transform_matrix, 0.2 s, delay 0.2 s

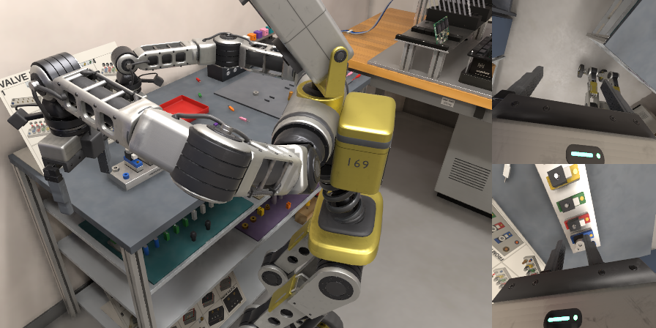R 566 -67 142, 1 0 -100, -86 51 -1, 36. L 385 383 317, 0 0 -100, 0 -100 0, 110. Base. Camera -65 878 805, 24 -77 -59, -95 -30 1
right matrix: -0.506 -0.862 0.009 0.566 -0.862 0.506 0.000 -0.067 -0.005 -0.008 -1.000 0.142; gripper: 0.036
left matrix: 1.000 0.001 0.000 0.385 0.001 -1.000 0.000 0.383 0.000 0.000 -1.000 0.317; gripper: 0.110
base: 0.000 0.000 0.000

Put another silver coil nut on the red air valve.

right matrix: -0.236 -0.972 0.006 0.532 -0.972 0.236 0.002 -0.162 -0.003 -0.005 -1.000 0.137
left matrix: 1.000 0.001 0.001 0.385 0.001 -1.000 0.000 0.383 0.001 0.000 -1.000 0.317
